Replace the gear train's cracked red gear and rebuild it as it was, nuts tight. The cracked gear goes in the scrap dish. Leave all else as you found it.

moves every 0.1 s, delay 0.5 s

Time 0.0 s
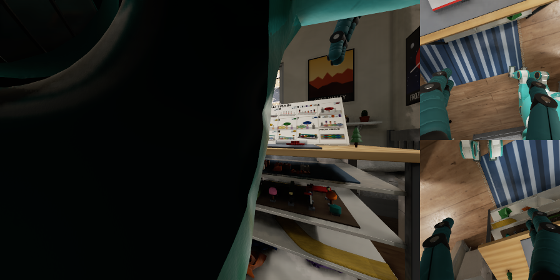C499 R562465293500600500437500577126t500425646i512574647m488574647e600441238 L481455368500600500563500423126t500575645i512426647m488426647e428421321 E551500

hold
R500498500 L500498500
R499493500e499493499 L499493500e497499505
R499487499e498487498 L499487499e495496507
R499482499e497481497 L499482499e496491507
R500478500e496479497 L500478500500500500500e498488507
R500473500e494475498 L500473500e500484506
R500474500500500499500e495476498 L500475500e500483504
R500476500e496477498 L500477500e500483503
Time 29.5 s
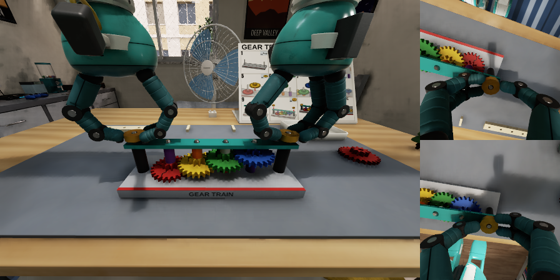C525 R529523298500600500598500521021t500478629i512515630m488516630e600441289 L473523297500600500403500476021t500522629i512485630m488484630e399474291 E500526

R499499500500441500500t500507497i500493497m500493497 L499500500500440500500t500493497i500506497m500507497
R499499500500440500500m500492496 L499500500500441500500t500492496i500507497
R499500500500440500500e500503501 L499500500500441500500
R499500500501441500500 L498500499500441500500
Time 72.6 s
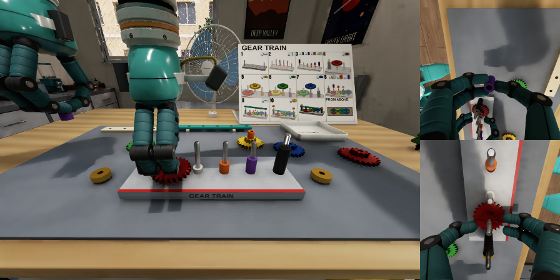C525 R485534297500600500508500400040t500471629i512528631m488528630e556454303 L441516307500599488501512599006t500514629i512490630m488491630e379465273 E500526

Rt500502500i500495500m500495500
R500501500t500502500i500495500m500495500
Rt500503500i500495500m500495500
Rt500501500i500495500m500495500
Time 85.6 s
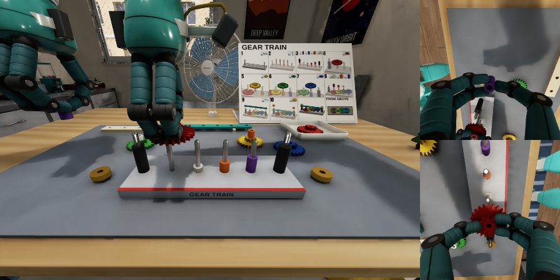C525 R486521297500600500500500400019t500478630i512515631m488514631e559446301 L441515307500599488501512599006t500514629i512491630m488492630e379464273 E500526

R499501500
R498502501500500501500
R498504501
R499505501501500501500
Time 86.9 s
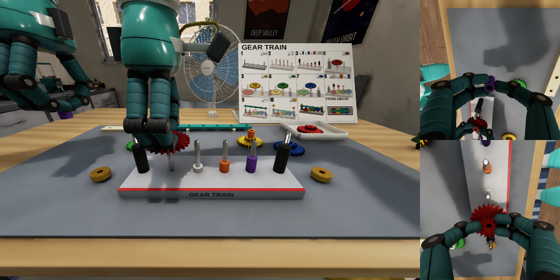C525 R485523298498600501500501400019t500478630i512515631m488514631e558448302 L441515307500599488501512599006t500514629i512491630m488492630e379464273 E500526

R499520500
R499519499
R500514500
R500509500t500503499i500498500m500497499
R500504500t500501500i500499500m500499500
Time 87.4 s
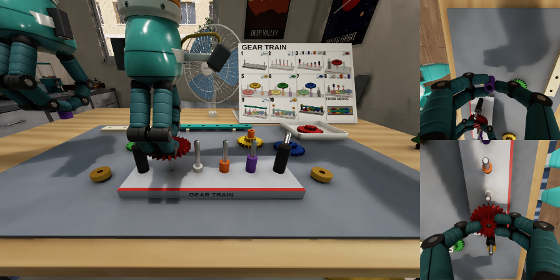C525 R485529298498600501500501400019t500478630i512515631m488514631e558452303 L441515307500599488501512599006t500514629i512491630m488492630e379464273 E500526

Rt500499500i500501500m500501500
R500501500t500498500i500502500m500502500
Rt500496500i500504500m500504500
Rt500495500i500505500m500505500
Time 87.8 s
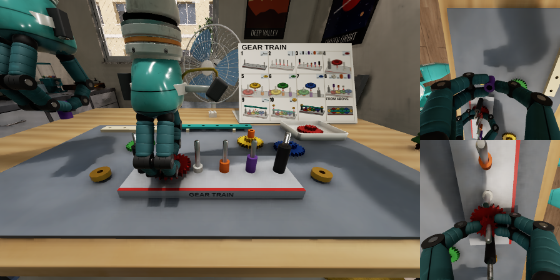C525 R485535297498600500500500400019t500478630i512515631m488514631e557456303 L441515307500599488501512599006t500514629i512491630m488492630e379464273 E500526

Rt500492501i500512500m500513500
Rt500492501i500512500m500513500
Ri500511500m500512500
Rt500495500i500505500m500505500
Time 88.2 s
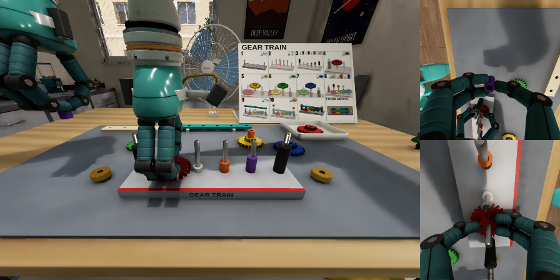C525 R485536297498600501500501400022t500476629i512516630m488515631e557456303 L441515307500599488501512599006t500514629i512491630m488492630e379464274 E500526

Rt500501500i500500501m500499500
Ri500497500
R500500500
R500495500t500502500i500500501m500501500
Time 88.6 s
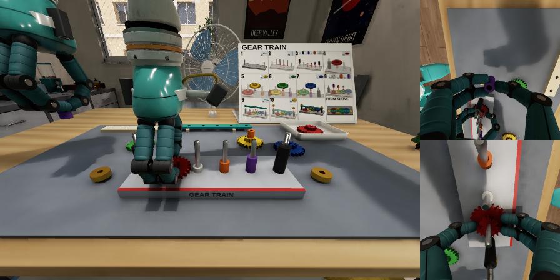C525 R485536297498600501500501400041t500469629i512527630m488527630e557456303 L441515307500599488501512599006t500514629i512491630m488492630e379464274 E500526

R500488500t500504500i500499500m500499500e501490499
R500477500t500504499m500498500e502484498
R500469500e503481497
R503464502m500499500e506479496
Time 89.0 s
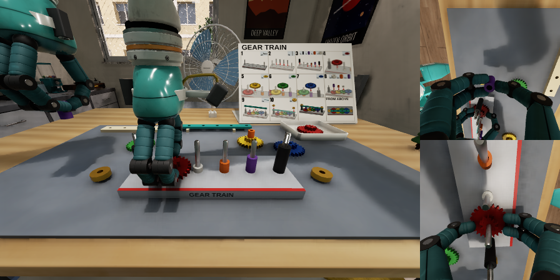C525 R485536297498600501500501400040t500470629i512527630m488527630e557456303 L441515307500599488501512599006t500514629i512491630m488492630e379464274 E500526

R507465505t500499500i500501500m500501500e509481496 L501500500
R515476512t500497501i500502500m500502500e517488497 L505499500
R524488519499500499500e524496498 L511498499
R532497526e530499497 L522499496
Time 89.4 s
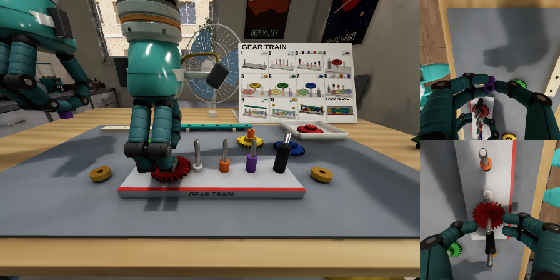C525 R485527297498600501500501400035t500474629i512526630m488526630e558450302 L441515307500599488501512599006t500514629i512491630m488492630e379464273 E500526

R536502531m500501500 L534500493501500501500
R539505532 L544499491
R541509531500501499500 L551499489501500501500
R541512531 L554498488
